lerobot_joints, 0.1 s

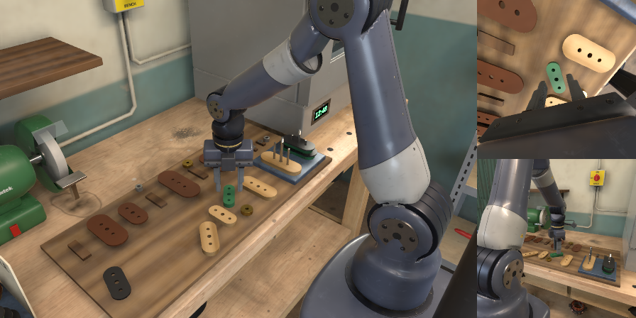R joints -2 32 99 0 50 51, 464 12 932, 0 0 -100, -75 -66 0, 41. Torso joints 516. Base. Camera -35 562 1536, 53 -62 -58, -76 -65 0
{"j1.pos": -1.7, "j2.pos": 31.8, "j3.pos": 98.6, "j4.pos": -0.3, "j5.pos": 49.6, "j6.pos": 50.7, "grip.pos": 38, "t1.pos": 515.5, "forward.pos": 0.0, "left.pos": 0.0, "turn_left.pos": 0.0}

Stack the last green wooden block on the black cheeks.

{"j1.pos": -1.8, "j2.pos": 32.5, "j3.pos": 99.0, "j4.pos": -0.3, "j5.pos": 48.5, "j6.pos": 50.8, "grip.pos": 38, "t1.pos": 515.5, "forward.pos": 0.0, "left.pos": 0.0, "turn_left.pos": 0.0}
